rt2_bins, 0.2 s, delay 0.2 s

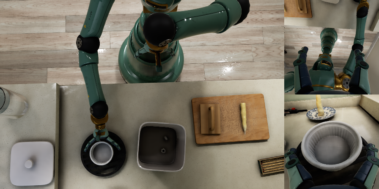R 616 -250 44, 92 0 -40, 0 -100 0, 83, tips 0 -67 85, 0 65 87. L 355 -56 425, 0 0 -100, 0 -100 0, 83, tips 0 50 96, 0 -49 97. Camera 577 -104 1125, -16 2 -99, 3 100 1

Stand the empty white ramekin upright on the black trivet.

0 116 129 143 128 128 128 0 128 128 128 128 128 128 128 128 128 128 128 128 0 128 128 128 128 128 128
